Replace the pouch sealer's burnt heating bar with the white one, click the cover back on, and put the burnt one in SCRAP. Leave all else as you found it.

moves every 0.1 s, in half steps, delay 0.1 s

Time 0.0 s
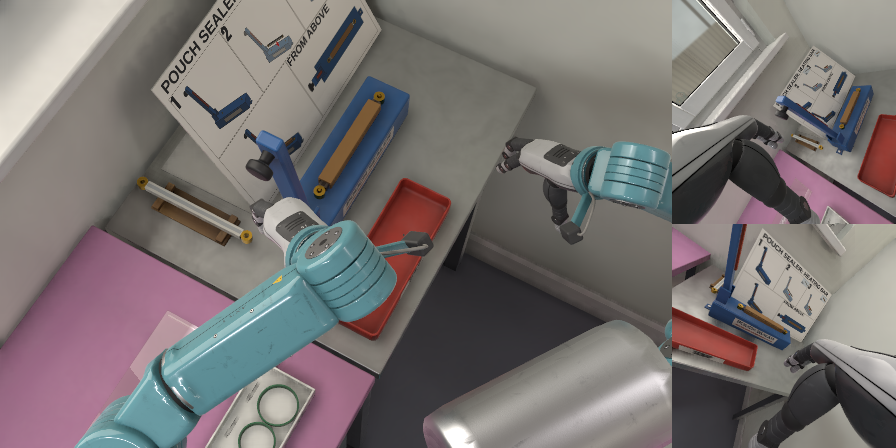C565 R565775387500600500441500581096t515488623i521606624m504606625e631778371 L487729343500600500558500419096t515512623i521394624m504394625e448714286

hold
R500496500 L502496499
R502486499e512476497 L502484499e502486496
R502472499e522456493 L503470498e507474493
R502458496501500502500e521444491 L504458495501500502500e509466492
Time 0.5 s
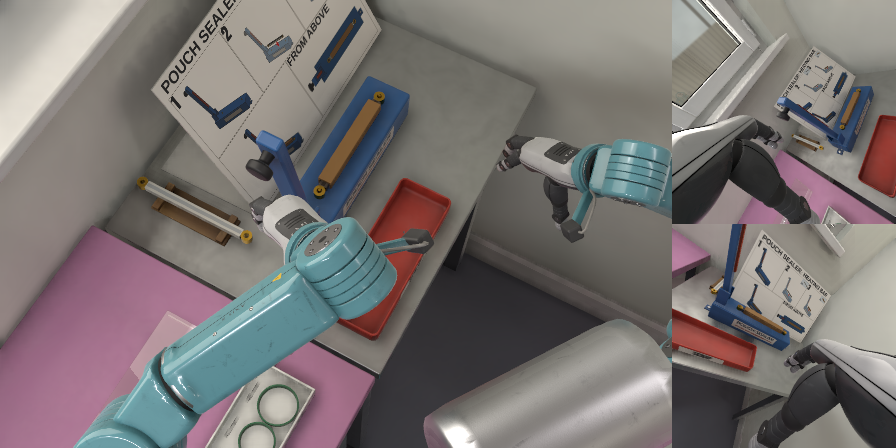C565 R565772387500600500441500581096t515488623i521606624m504606625e633773371 L488725343500600500558500419096t515512623i521394624m504394625e449710286

R501450497e514440496 L501452497e512464492
R498448501e508440497 L498450501e512462492
R500452500e507444496 L500452500e510464494
R502460499e509452492 L502460499e508468495
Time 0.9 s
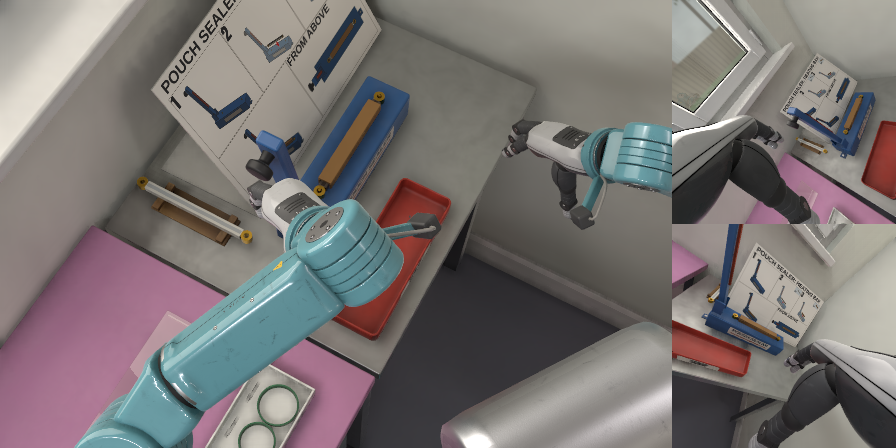C565 R565761387500600500441500581096t515488623i521606624m504606625e635761370 L488715343500600500558500419096t515512623i521394624m504394625e452702284

R500462500e506456491 L500462500e507468493
R498460501e505454492 L498460501e507466493
R500460500e506454491 L500462500e507466493
R500462500e506454491 L500462500e507468493
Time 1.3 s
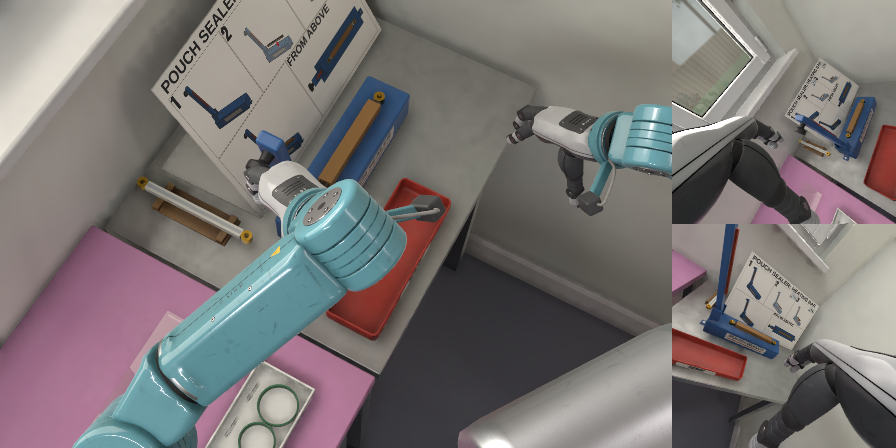C565 R565754387500600500441500581096t515488623i521606624m504606625e636753369 L488707343500600500558500419096t515512623i521394624m504394625e453697283

R500462500e505454492 L500460500e508468495
R500462500e505456492 L498462501e508468495
R500460500e503456493 L498462501e508466495
R498460501e503456493 L498462501e508466495
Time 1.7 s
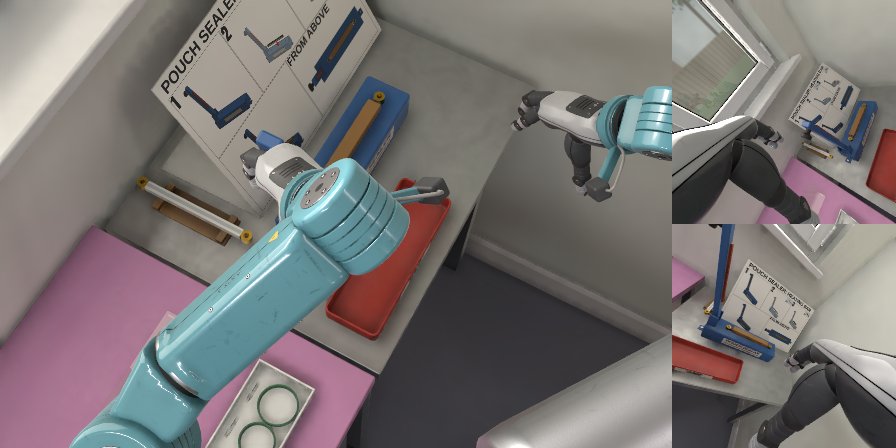C565 R565744387500600500441500581096t515488623i521606624m504606625e637741367 L488698343499600500558500419096t515512623i521394624m504394625e455688282

R498460501e503454493 L499460503e508466497
R499462503e505454492 L499462503e508466497
R501470502e508456490 L498470501e504470495
R500482500499500498500e509466492 L498482501499500498500e502480496
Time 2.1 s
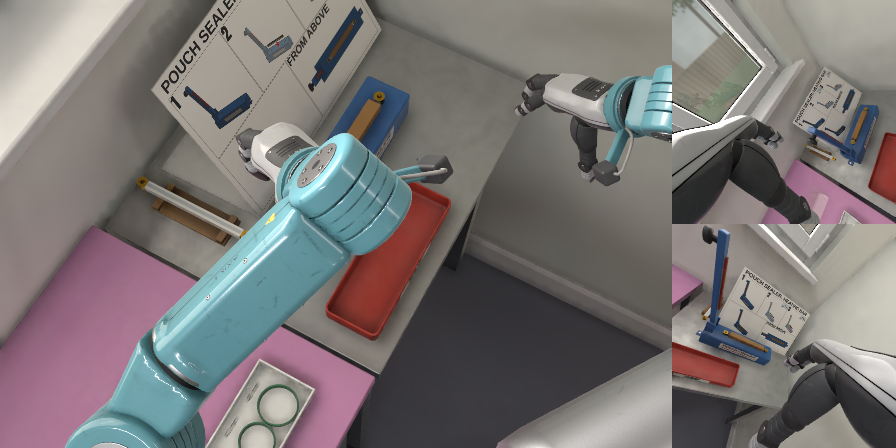C565 R565736387500600500441500581096t515488623i521606624m504606625e638731365 L488690343499600500558500419096t515512623i521394624m504394625e457680281

Re505482497
R498500501 L499500503
hold
hold
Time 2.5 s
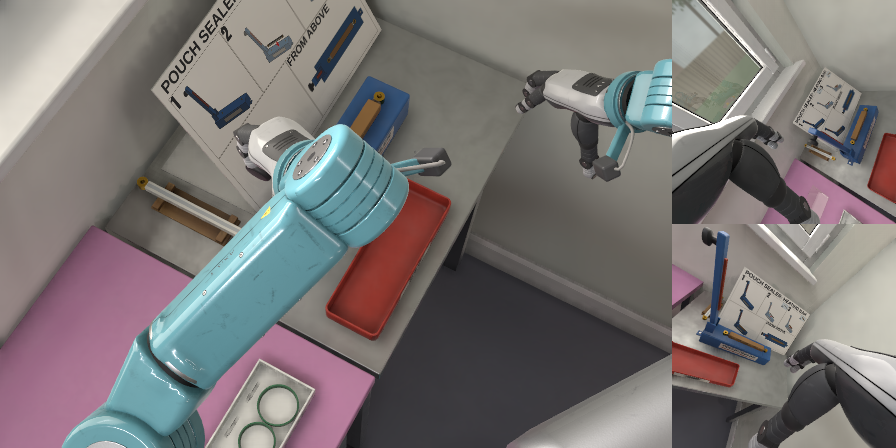C565 R565736387501600500441501581096t515488623i521606624m504606625e639729364 L487690343500600499558499419096t515512623i521394624m504394625e457680281

hold
R509502492500492500500t500503501i500497501m500497500e525488491 L512498511500492500500t500497501i500503501m500503500e512484504
R516512485500484500500t500508501i500492501m500491500e546486480 L522500526500484500500t500492501i500508501m500509500e528468510
R516536478501476502500t500512501i500489501m500488500 L534516538501478502500t500488501i500511501m500512500e536468519
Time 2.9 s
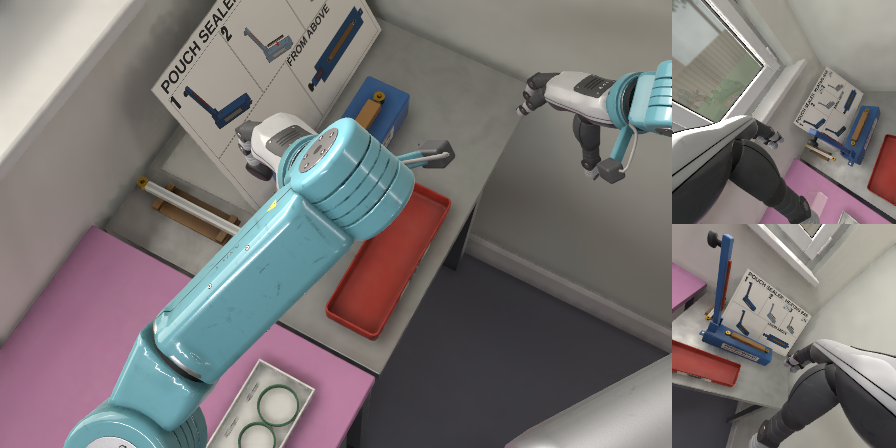C565 R567737385501600500437500578095t515491624i521602625m504602625e644727362 L490689346500600499563499422096t515509624i521398625m504398625e460676282

R510564472501472502500t500512500i500488500m500488500 L538538544503474501500t500488500i500512500m500512500e541472523
R503584472500472500500t500511500i500489500m500488500 L533566541502476499500t500489500i500511500m500512500e531484518
R497592473498474501500t500512500i500489500m500488500 L528584532502480499500t500488500i500511500m500512500e523490514
R489598476498478501500t500513500i500489500m500488500 L524594527500482500500t500486500i500511500m500512500e525488513
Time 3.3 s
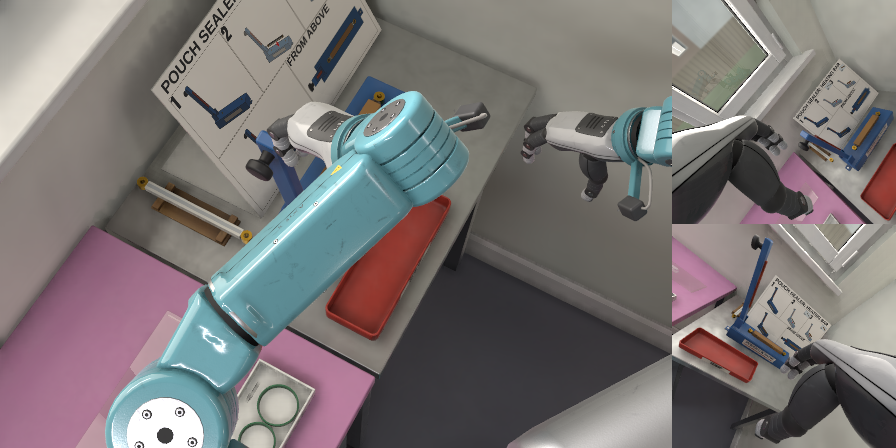C565 R568753379500600500422500563065t515507624i521586626m504586625e654731353 L497702354500600500576500434065t515493624i521414626m504414625e467672286

R483600480500484500500t500512500i500489500m500488500 L523594525500482500500t500488500i500511500m500512500e525498517
R475598483500486500500t500510500i500488500m500488500 L520596523502484499500t499500500i500500499m500501500e519524526
R469596482501488502500t500509500i500493500m500495500 L516600521502488499500t500496500i500503500m500502500e516544532
R466596481501488502500t500502500i500494500m500495500 L514600517500492500500t500500499i500503500m500503500e510550527
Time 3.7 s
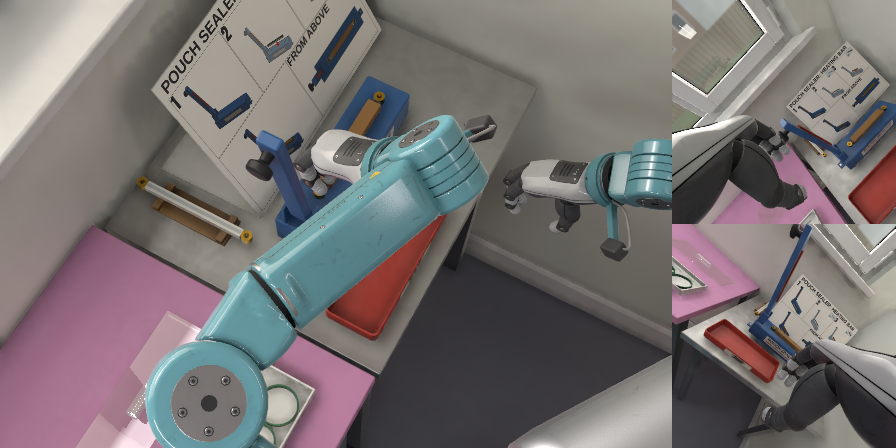C565 R562775375500600500416500554037t515520625i521573626m504573625e653741347 L501724359500600500583500444050t515485625i521420625m504421625e472676291

R466596481500490500500t500503500m500497500 L513598513501494502500t500496500m500505500e509552525
R469590484500490500500t500501500m500499500 L509600511501494502500t500499500i500501500m500501500
R472582487501490502500t500507499i500495499m500498499 L508602512t500493499i500504499m500501499e503576519
R479564490500492500500t500501500i500499500m500499500 L506602510500496500500t500499500i500502500m500502500e502600518
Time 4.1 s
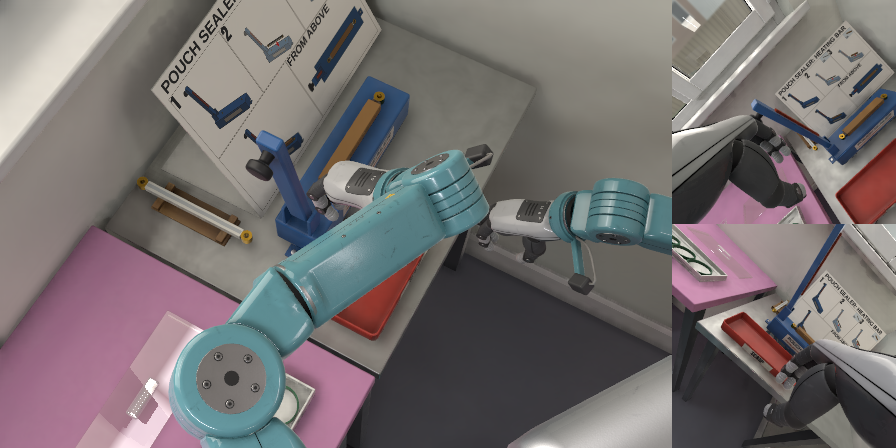C565 R556794372499600500412500547031t515523624i521569625m504570625e647751342 L504745362500600500585500447042t515481624i521425625m504425625e474690297

R486542493500496500500t500506499i500496499m500497500 L507600507500494500500t500498500i500502500m500502500e510602515
R493520497t500499500i500502500m500500501 L509600506502494499500t500493499i500505499m500504499e512596507
R499506498 L508600505502494499500t500498500i500501500m500501500e516592502
Rm500501500 L507600507t500502500i500499500m500499500e523590499
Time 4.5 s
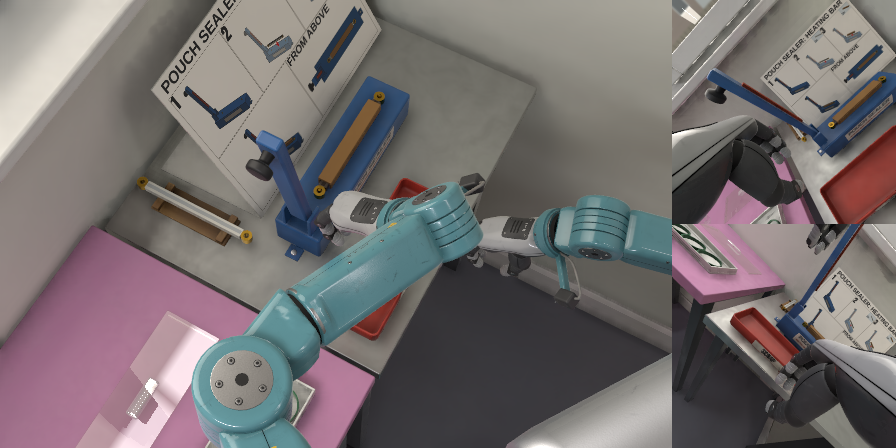C565 R554800371500600500411500545028t515525624i521568625m504569626e646754341 L505767363500600500587500451032t515476624i521429625m504428624e476711299

L506598510501496502500t500504501e531586497
R500500500500498500500 L508594509501494502500e534576494
L507584507e532562494
L504564507502498499500e526548493
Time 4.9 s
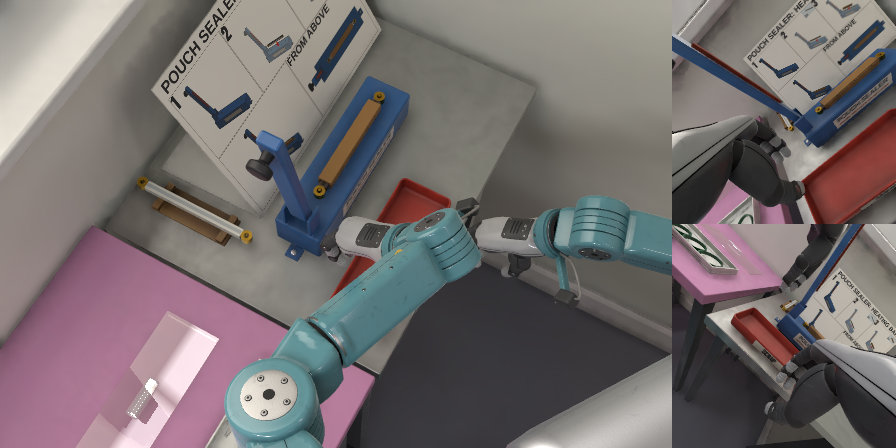C565 R554800371500600500411500545030t515524624i521569625m504570625e646754341 L507785365500600500589500454038t515480624i521427625m504426625e482724298

L503544505502498499500e522538493
L504522502e514522496
hold
hold
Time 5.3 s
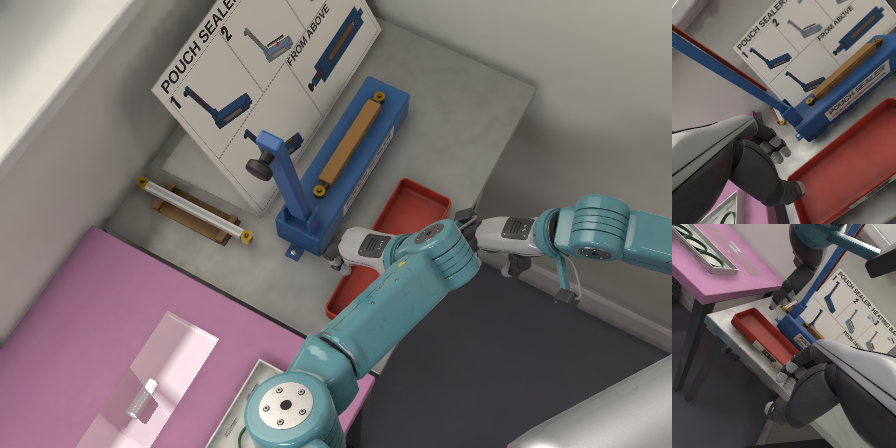C565 R554800371500600500410500545030t515524624i521569625m504570625e646754341 L508793366500600501589500455038t515480624i521427625m504426625e487732296

hold
hold
Le505522492
Le514544484
L500502500e522552479
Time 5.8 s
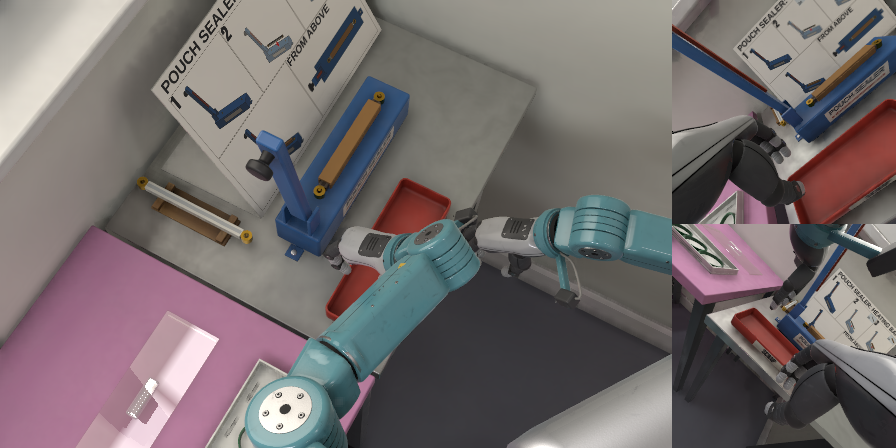C565 R554800371500600500410500545030t515524624i521569625m504570625e646754341 L507793366500600501589500455038t515480624i521427625m504426625e488737295

Le529550479
Le532548479
Le535544480
Le539540480
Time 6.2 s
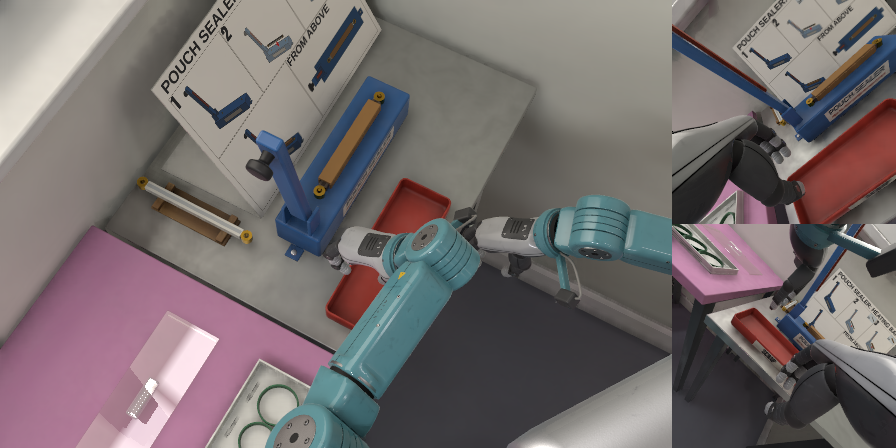C565 R554800371500600500410500545030t515524624i521569625m504570625e646754341 L507793366501600500589500455038t515480624i521427625m504426625e492745291

Le543536482
hold
Le513510494
hold
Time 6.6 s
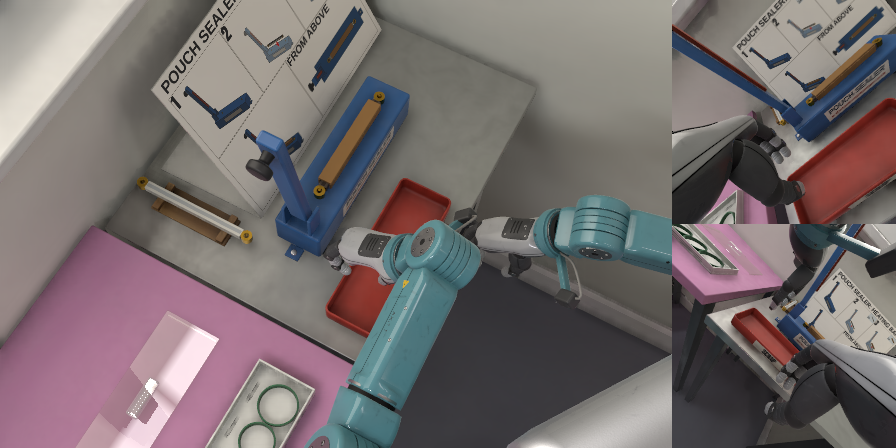C565 R554800371500600500410500545030t515524624i521569625m504570625e646754341 L507793366500600501589500455038t515480624i521427625m504426625e500752287

L500500500
hold
B501499500
B507495499
B518489497
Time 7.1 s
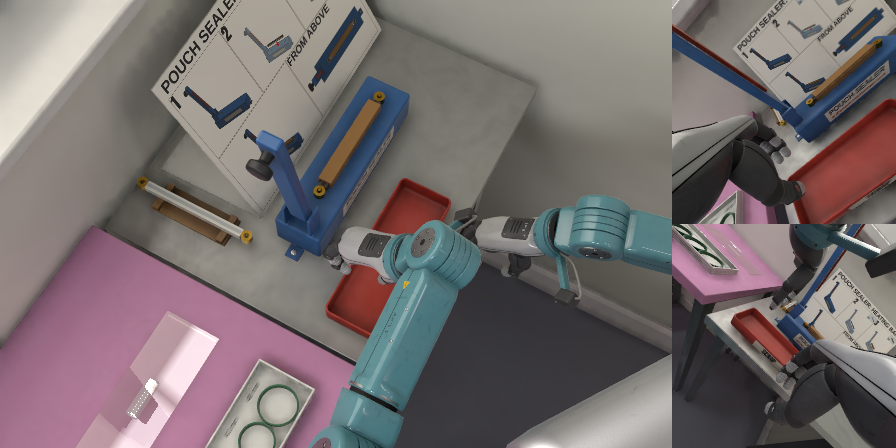C565 R554800371500600500411500545030t515524624i521569625m504570625e646754342 L507793367500600501589500455038t515480624i521427625m504426625e500752289

B531481495
B540475494
B546470493
B549468492
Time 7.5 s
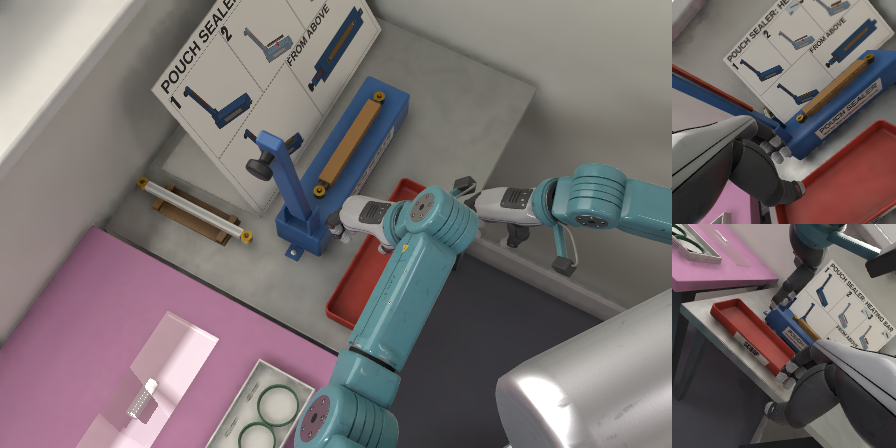C565 R554800386500600500411500546030t515524624i521569625m504570625e646754354 L508793381500600501589500453038t515480624i521427625m504426625e500752303

B549469492
B546472493
B539476494
R501498497 B529481496
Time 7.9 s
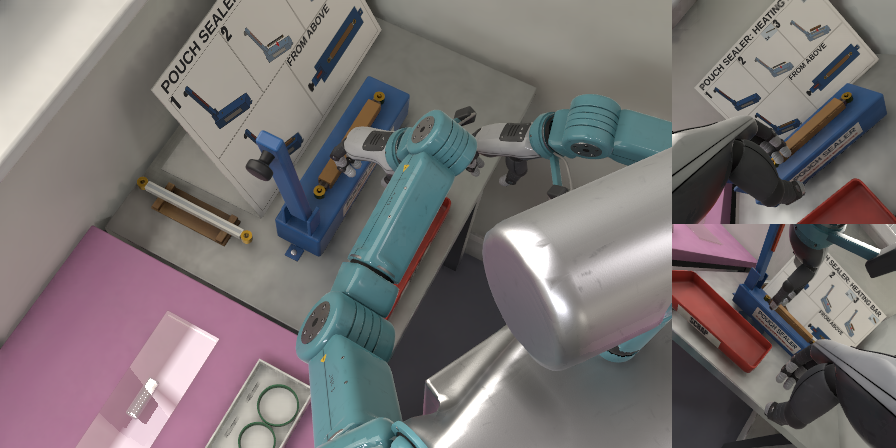C565 R556800414500600500412500548030t515524624i521569625m504570625e647754383 L510793411500600501587500451038t515480624i521427625m504426625e499752335

B518488497
hold
hold
hold
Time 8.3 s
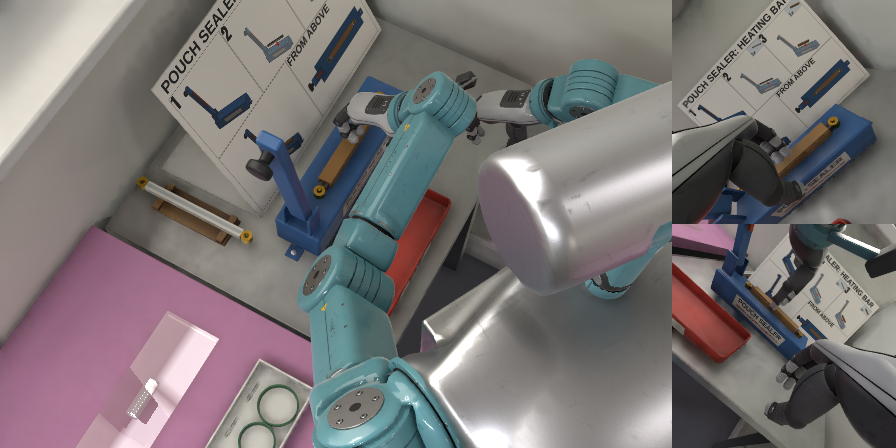C565 R557800423500600500413500549030t515524624i521569625m504570625e648754388 L511794420500600500587500451038t515480624i521427625m504426625e500752341

hold
hold
hold
hold
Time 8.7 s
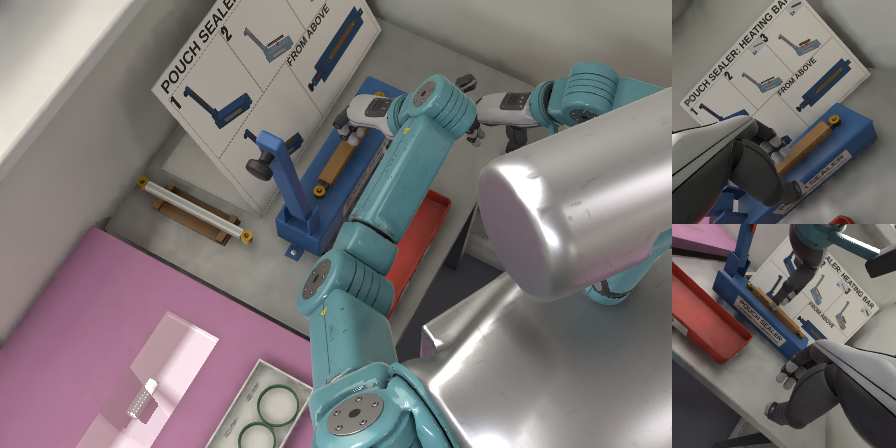C565 R557800422500600500413500549030t515524624i521569625m504570625e648754387 L511793419500600501587500451038t515480624i521427625m504426625e500752340

L481496515e488486510
L465494530e478470521
L461498532e477466524
L470504524e483472518
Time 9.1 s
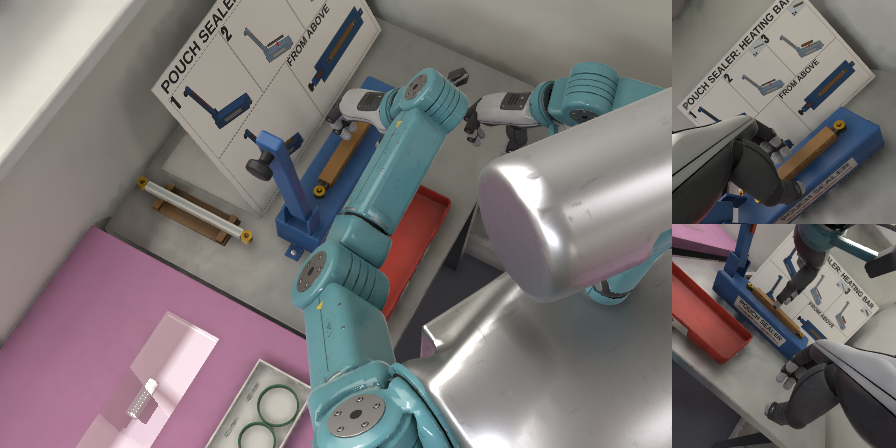C565 R557800422500600500413500549030t515524624i521569625m504570625e648754388 L507793422500600501587500451038t515480624i521427625m504426625e497749343

L483504514500500500500e490484511
hold
hold
hold
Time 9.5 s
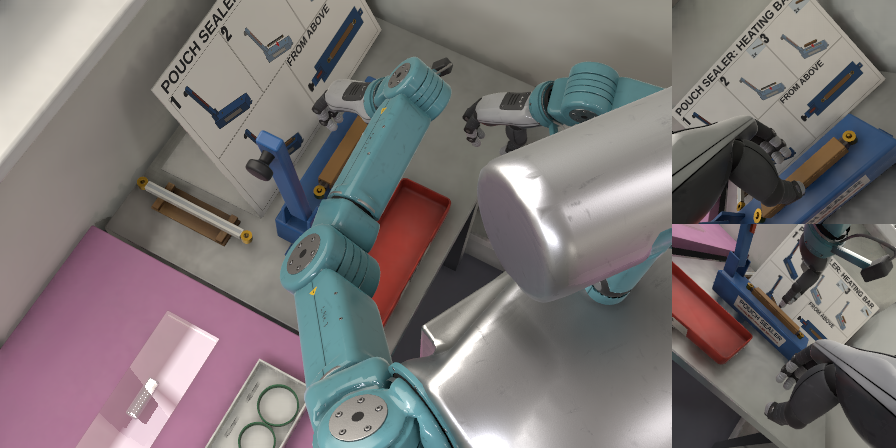C565 R557800422500600500413500549030t515524624i521569625m504570625e648754388 L503793426500600500587500451038t515480624i521427625m504426625e495745345

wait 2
L497520495t500498500e493502497
L495538492t500494499i500502500m500501500e490504495
L496542493t500497500i500501501e492500498
L499532498t500497499i500501500e494496502
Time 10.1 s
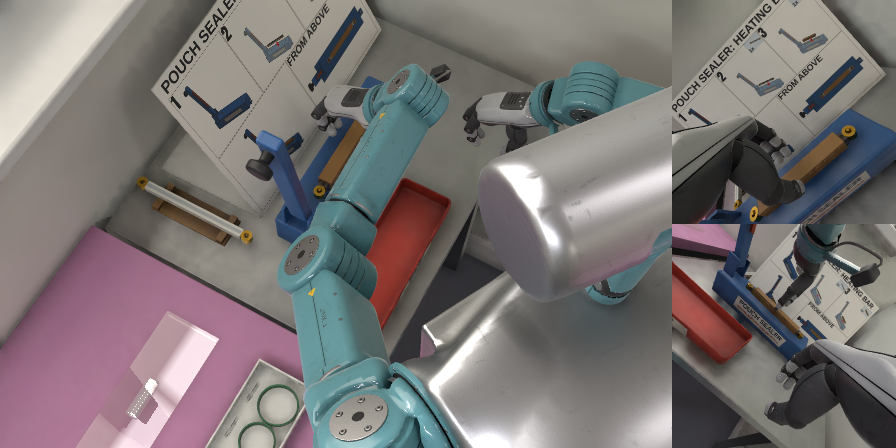C565 R557800422500600500413500549030t515524624i521569625m504570625e648754388 L502799424500600500587500451035t515476624i521428625m504427625e494745345

L500518500t501492498i500505499m500503499
Lt500501500i500501500m500499500
Lt500497500i500504500m500501500
Lt500495499i500505499m500502500
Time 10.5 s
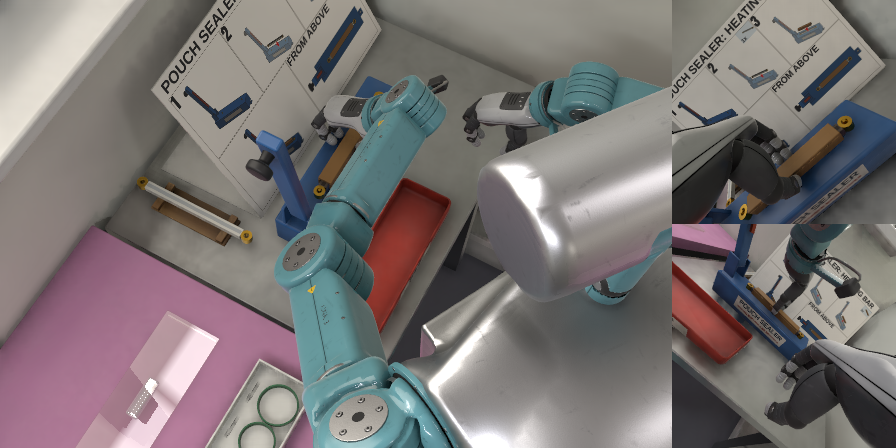C565 R557800422500600500413500549030t515524624i521569625m504570625e648754388 L502802424500600500587500451028t516472623i521431625m504428624e493745345

Lt501488497i500508498m500504499
Lt499504501i500500501m500501501
Li500496501m500503501
L498498501m500503501
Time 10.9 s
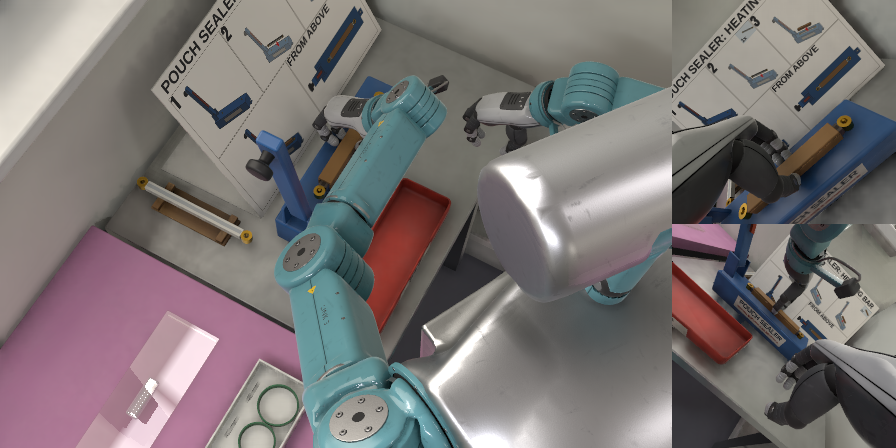C565 R557800422500600500413500549030t515524624i521569625m504570625e648754388 L502802424500600500587500451025t515472623i521434625m504430625e493745345

L498492501m500505500
L500484500t500501500m500505500e489488505
L500480500m500505500e485484507
L500478500i500499500m500505500e487486506
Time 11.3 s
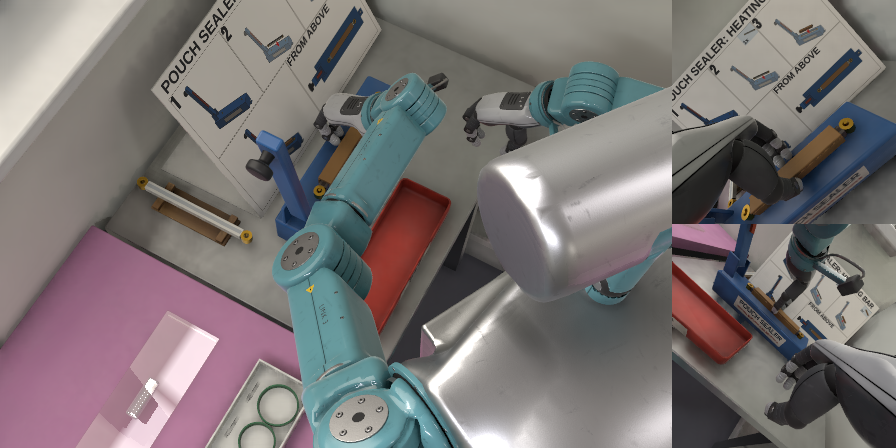C565 R557800422500600500413500549030t515524624i521569625m504570625e648754388 L502800424500600501587500451027t515475624i521431625m504435625e492744345

L500476500t501494499i500503499m500501499e487484509
L501474502t501488498i500507499m500501499e485478510
L501484502t500496500i500503500m500505500
Lt500499501i500502501m500504501
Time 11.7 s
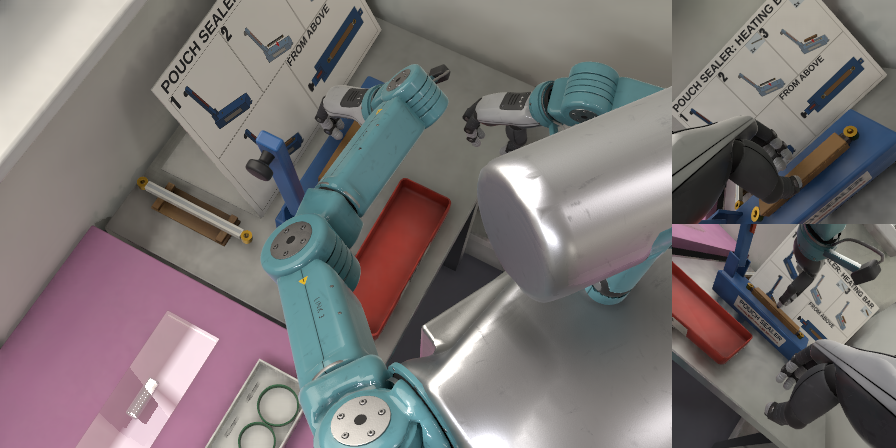C565 R557800422500600500413500549030t515524624i521569625m504570625e648754388 L502795425500600501587500451019t515470623i521434624m504439625e489740347

Lt500500501i500502501m500504500
Lt500497501i500503501m500505500
Lt500496500i500505500m500505500
Lt500495500i500506500m500505500
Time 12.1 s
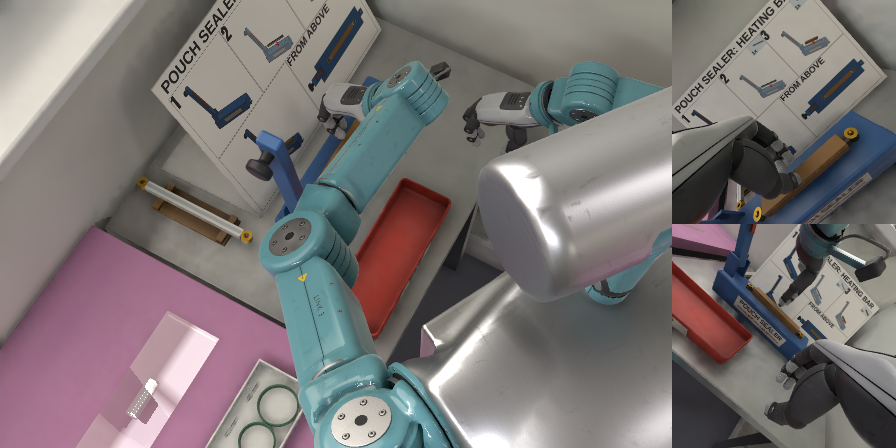C565 R557800422500600500413500549030t515524624i521569625m504570625e648754388 L502794425500600500587500451013t515468624i521437626m504444625e489740347

Lt500495500i500506500
Lt500495500i500506500
Lt500502500i500499500m500492500
Lt500509500i500491500m500486500
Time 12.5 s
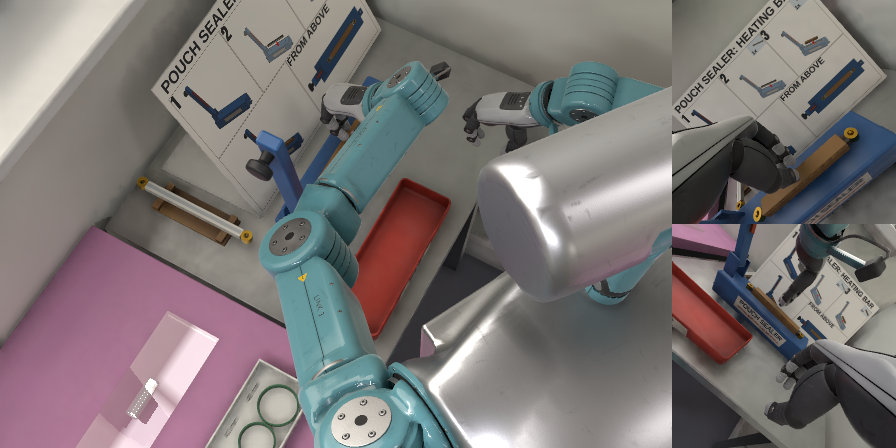C565 R557800422500600500413500549030t515524624i521569625m504570625e648754388 L502794425500600500587500451001t516462625i521444626m504449625e489740347

Lt500515500i500485500m500484500
Lt500515500i500485500m500485500
hold
hold
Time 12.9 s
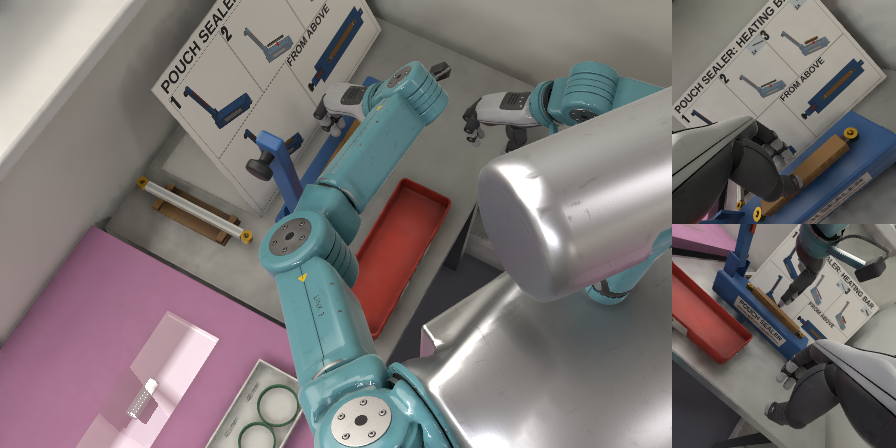C565 R557800422500600500413500549030t515524624i521569625m504570625e648754388 L502794425500600500587500451033t515477625i521429626m504430625e489740347

hold
hold
L500502500t500497500i500503500m500503500
L500518500t500493499i500505499m500502500e501498502
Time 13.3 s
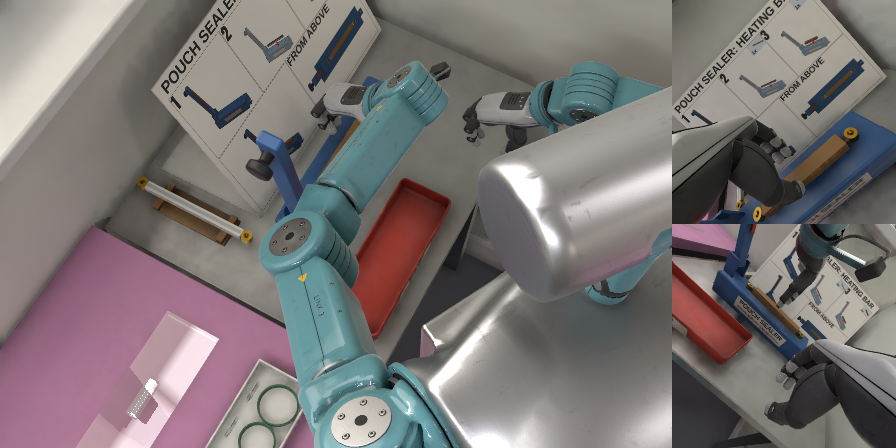C565 R557800422500600500413500549030t515524624i521569625m504570625e648754388 L502794425500600500587500451039t515480624i521426626m504427625e489740347

L500536500t500497500i500503500e504496502
L498538501t500493499i500505499m500502500e505496504
L500530500t500501500i500499500m500501500e503494505
L500516500i500499500
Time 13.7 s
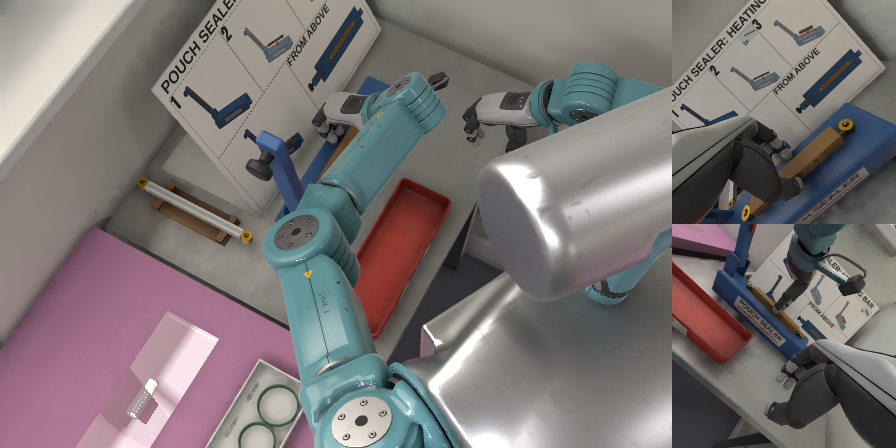C565 R557800422500600500413500549030t515524624i521569625m504570625e648754388 L502801425500600500587500451028t515473624i521432625m504430625e490739348

hold
hold
Lt500498500i500502500m500502500
Lt500496500i500505500m500505500
hold
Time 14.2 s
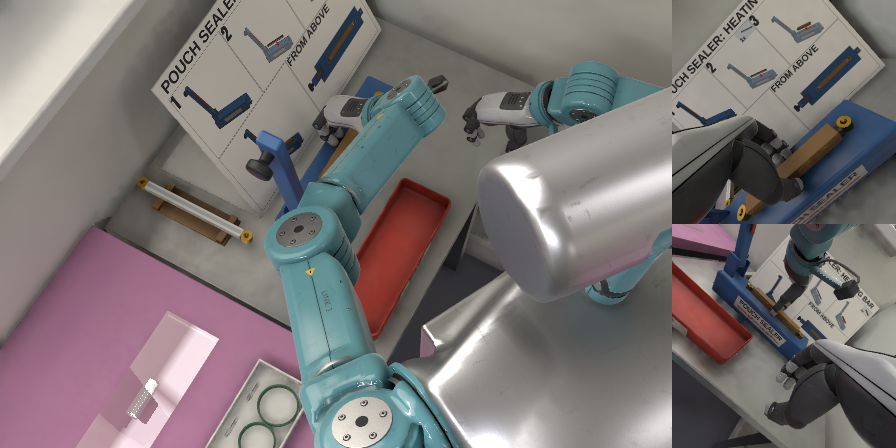C565 R557800422500600500413500549030t515524624i521569625m504570625e648754388 L502802425500600500587500451029t515475624i521431625m504431625e490739348

Lt500497500i500505500m500505500
Lt500497500i500505500m500505500
Lt500497500i500505500m500505500
Lt500496499i500503499m500501499
Lt501485496i500509497m500504498
